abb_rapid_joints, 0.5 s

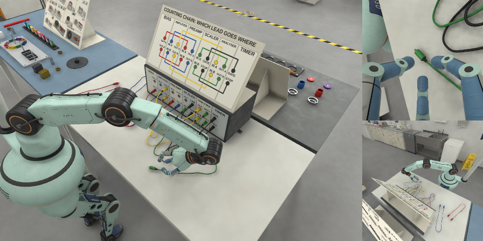R joints 59 66 51 11 107 4, 252 -412 54, -29 69 -67, 25 -62 -75, 30, tips 0 -23 146, 20 12 147, -20 12 147. Torso joints 280. Base. Camera -142 -852 925, 52 46 -72, 66 -75 0
MoveAbsJ [58.9,66.2,51.0,11.4,107.3,4.5], vmax, fine, tool0;
g_MoveTo 29.9;
Set_thumb [0.0,-22.5,146.2];
Set_index [19.9,11.7,147.0];
Set_middle [-20.0,11.8,147.0];
Set_torso [280.0];
Set_base [0.0,0.0,0.0];

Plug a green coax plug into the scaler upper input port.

MoveAbsJ [58.9,67.0,52.4,10.9,107.9,3.8], vmax, fine, tool0;
g_MoveTo 19.5;
Set_thumb [0.0,-16.0,143.7];
Set_index [10.4,5.7,142.5];
Set_middle [-10.5,5.8,142.5];
Set_base [0.1,0.0,0.0];
